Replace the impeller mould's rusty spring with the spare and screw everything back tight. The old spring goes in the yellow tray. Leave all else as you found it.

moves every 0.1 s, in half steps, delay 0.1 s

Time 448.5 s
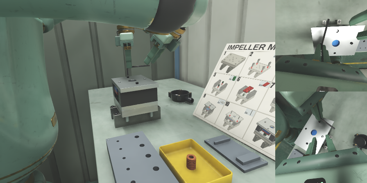C516 R510516404444574537556500583030e511484318 L490522419500600500504500400004e441446468

R498498499
hold
L500500500
L500502500
L498504499
L498504499
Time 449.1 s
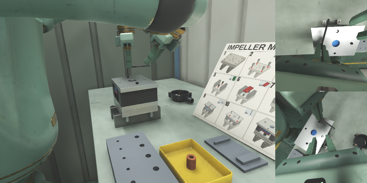C516 R510516404444574537556500583030e511484318 L491522419500600500504500400004e441447468

hold
L500502500
hold
L498502499
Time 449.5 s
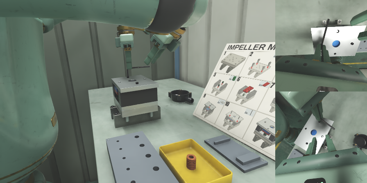C516 R510516404444574537556500583030e511484318 L490523419500600500504500400004e442447468

L498504499
hold
hold
hold
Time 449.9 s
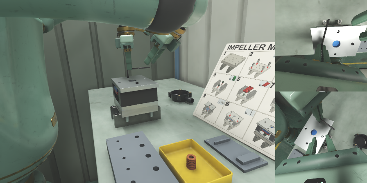C516 R510516404444574537556500583030e511484318 L490524419500600500504500400004e442448468

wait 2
L500500500
L500502500502502501500
L500500500502510501500
L500500500500518500500
L498500499501522498500
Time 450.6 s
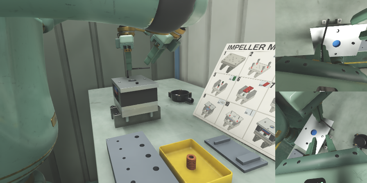C516 R510516404444574537556500583030e511484318 L490524419499600500499500400004e442448468

L498500499501524498500
L499500497500524500500
L498500499500524500500
L498500499500526500500
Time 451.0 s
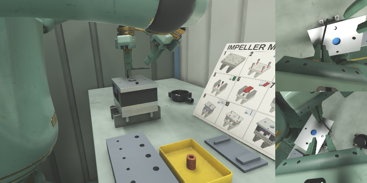C516 R510516404444574537556500583030e511484318 L490524418500600500482500402005e442449469

L499500497500526500500
L499502497502524501500
L499502497500524500500
L499500497500526500500
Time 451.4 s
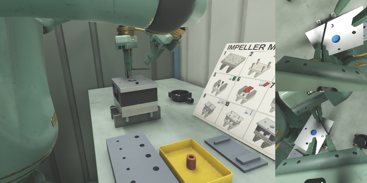C516 R510516404444574537556500583030e511484318 L490524418500600500464500407005e443451469

L498500499500524500500
L498500499500516500500
hold
hold
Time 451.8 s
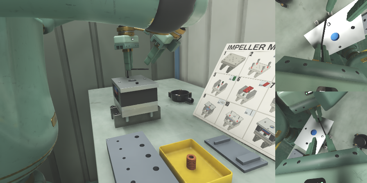C516 R510516404444574537556500583030e511484318 L490524417500600500454500411005e443452470

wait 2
R497500503500496500503
R498502506500492500496
R499506510500490500500
R498506512500488500492
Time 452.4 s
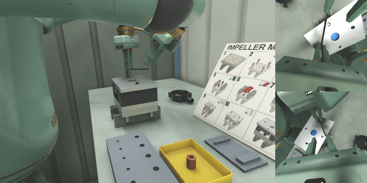C516 R509517405443574536554500584032e511483320 L490524417500600500454500411005e443452470

R496506513500488500500
R496508513501488498500
R496510513501488498500
R496512511500490500496
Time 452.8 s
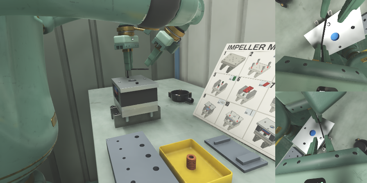C516 R509519408440574530545500590024e507481329 L490524417500600500454500411005e443452470

R494512511500494500500
R495512509501496498497
R493512508
R489512509500500500497
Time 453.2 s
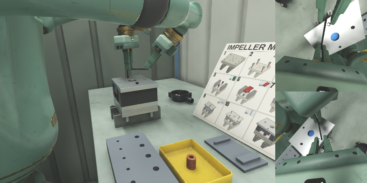C516 R508521410439574527540500592017e504481333 L490524417500600500454500411005e443452470

R487510506
R489510503
R492508499
R492506499
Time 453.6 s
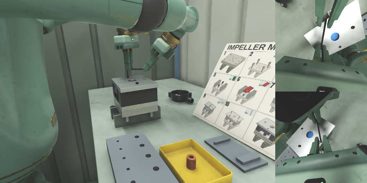C516 R506524411438574527540500592014e504483334 L490524417500600500454500411005e443452470

hold
R498500499500500500503
hold
R498500499500500500495
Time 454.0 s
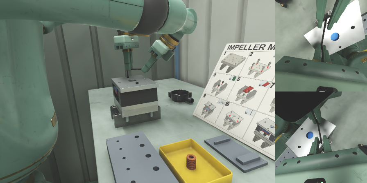C516 R505525411438574527540500592017e504484333 L490524417500600500454500411005e443452470

hold
hold
hold
hold
R499500497500506500500 L498500499502508501500
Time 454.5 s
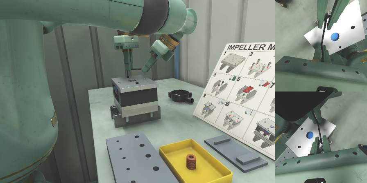C516 R505525411438574527540500592012e504484333 L490524417500600500454500411005e443452470

R496498492500514500500 L498500499502514501500
R497498489500516500500 L498500499500516500500
R495498490500516500500 L498502499500516500500
R492500491500516500500 L498500499500516500500
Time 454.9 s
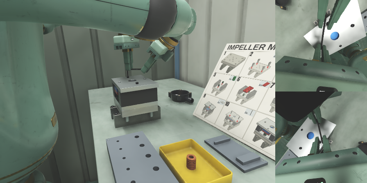C516 R505525410441574532547500588012e507486327 L490524417500600500449500414006e443452470

R493500489500516500500 L498500499500516500500
R493500489500516500500 L498500499500516500500
R493498489500516500500 L498500499502516501500
R492498491499514502500 L498500499503516499500
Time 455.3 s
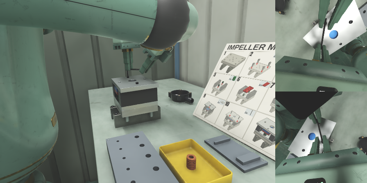C516 R503525408446574540559500580012e510491316 L490524417500600500439499421005e443453470

R492498491499514502500 L498500499501516498500
R492500491500516500500 L500500500500516500500
R492500491500516500500 L500500500500514500500
R492500491500514500500 L500500500500514500500
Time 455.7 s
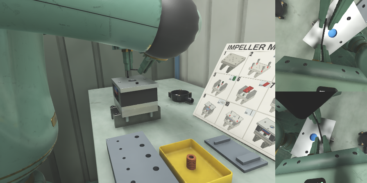C516 R502525406451574545568500574013e511494312 L490524417500600500432500427005e443454470

R492500493500514500500 L500500500501516498500
R490500493500516500500 L500500500501516498500
R490500491499516502500 L500500500501516498500
R490500491499514502500 L500500500500514500500
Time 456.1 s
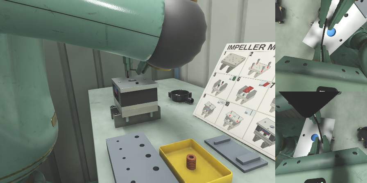C516 R501525405457574551576500565013e512497307 L490524417500600500425500434005e443455470

R490500491500514500500 L500500500502514501500
R488500492500516500500 L500500500503516499500
R488498492499516502500 L500500500501516498500
R489498494499514502500 L500500500501516498500
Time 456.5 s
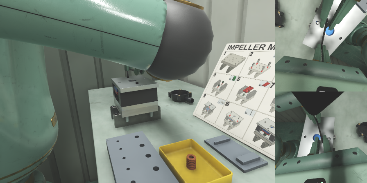C516 R499525403463574556583499555013e512499302 L489524416499600500419500442005e443455470

R489498494500514500500 L500500500501514498500
hold
hold
hold
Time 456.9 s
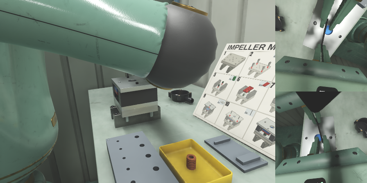C516 R497525402469574560588499547013e511501299 L489524416500600500414500448005e443456471

R496500499
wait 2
R492498498499506502500 L502500501500508500500
R489498496499512502500 L502500501501514498500
R487498496500514500500 L502500501501514498500
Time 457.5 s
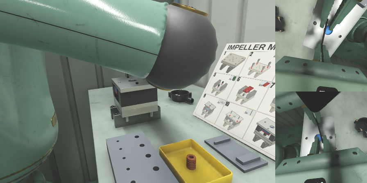C516 R497525402470574561590500544013e511502298 L489524416499600500413499451005e443457471

R485498495500514500500 L502502501501514498500
R485500495500512500500 L502500501501514498500
R485500495499512502500 L502500501501514498500
R484500497497512501500 L502500501501514498500
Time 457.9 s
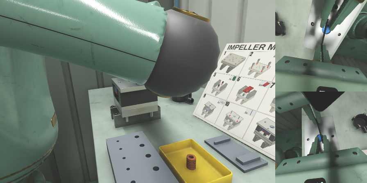C516 R495525401477574564594499535014e511503297 L489524416499600500409499459005e443457471

R484500497497514501500 L502500501501514498500
R484500497499514502500 L502500501501512498500
R484500497499512502500 L502500501501512498500
R482500496500512500500 L502500501501514498500
